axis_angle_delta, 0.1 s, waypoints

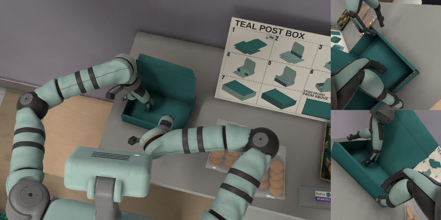R 481 -46 59, 8 -1 -100, 99 -10 8, 20, tips 12 23 105, 17 56 105, 3 55 104. L 568 78 28, 2 33 -94, 4 94 33, 75, tips 12 5 105, 18 -83 105, 4 -84 105. Base. Camera -71 -190 1413, 42 11 -90, 24 -97 0

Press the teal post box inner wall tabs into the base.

right position: 0.0 0.0 -0.7; rotation: 0.15 0.74 -0.66 0.6; gripper: 1.9; thumb: 0.0 0.1 -0.1; index: 0.0 0.0 -0.1; middle: 0.0 0.1 0.1
left position: -0.2 0.2 -0.6; rotation: 0.75 0.58 -0.32 1.0; gripper: 8.0; thumb: 0.0 -0.1 0.0; index: 0.0 0.0 0.0; middle: 0.2 -0.8 0.0
base: 0.0 0.0 0.0
